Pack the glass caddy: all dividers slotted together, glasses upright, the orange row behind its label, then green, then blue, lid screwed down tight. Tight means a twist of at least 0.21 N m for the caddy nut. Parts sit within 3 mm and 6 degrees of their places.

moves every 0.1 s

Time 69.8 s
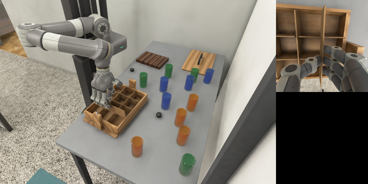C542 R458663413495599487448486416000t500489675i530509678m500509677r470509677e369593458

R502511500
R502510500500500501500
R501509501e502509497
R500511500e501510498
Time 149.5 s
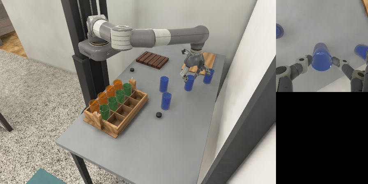C542 R581665470507600504589492546043t500465675i530612667m500532677r470613666e482589442

R490481493500499500500t500523493i500494504r500492505
R481472487i500495503m500466488r500492505
R471468481500499500500i500495503r500492505e467483490
R465468477500499500500t500522493r500492504e461484489
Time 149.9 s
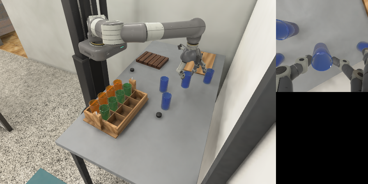C542 R571652463507600503588492547043t500465675i530604672m500532677r470602673e472583439

R464469475500498500500i500496502m500467488r500492504e461481492
R463471474e461481494
R463474474500499501500e461483496
R461477472500499501500i500497501r500498501e460485498
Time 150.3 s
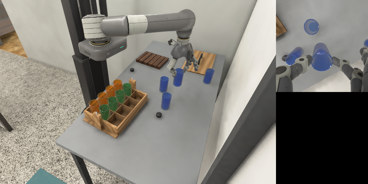C542 R555640452508600503587492549043t500465675i530601674m500532677r470596676e454575436

R460479471500498501500e460486500
R459483470i500497501e459488501
R458487471501499501500i500496501e459491502
R457493471500499501500e459494503
